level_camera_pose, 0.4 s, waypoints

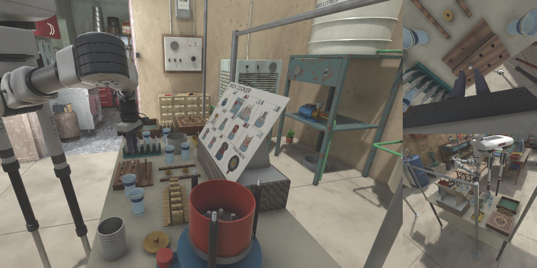R -278 353 761, 0 100 0, -24 0 -97, 20. Base. Camera 471, 1 35 94, 100 -2 0
R430588440500600500476500403020 B500500500

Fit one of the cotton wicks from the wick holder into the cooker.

R430588441500600500476500403020 B501495495
